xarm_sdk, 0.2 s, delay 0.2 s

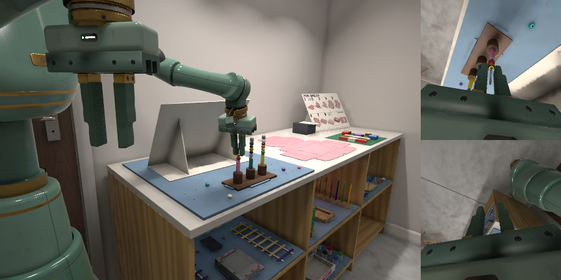R 417 -168 1080, 0 0 -100, -100 -8 0, 26. L 490 355 925, 6 20 -98, -96 28 0, 13. Base. Camera 607 -412 1142, -26 94 -23, 96 27 0
right.set_servo_cartesian([416.7, -168.3, 1080.0, 179.8, -0.1, -85.6])
right.set_gripper_position(198)
left.set_servo_cartesian([489.9, 355.4, 925.0, 179.7, 12.2, -106.6])
left.set_gripper_position(100)
base.move(0.0, 0.0, 0.0)

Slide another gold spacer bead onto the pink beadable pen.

right.set_servo_cartesian([416.6, -168.1, 1080.0, 179.8, -0.1, -85.6])
left.set_servo_cartesian([489.6, 355.3, 923.2, 179.8, 12.2, -106.5])
left.set_gripper_position(216)
base.move(-0.1, 0.1, 0.0)
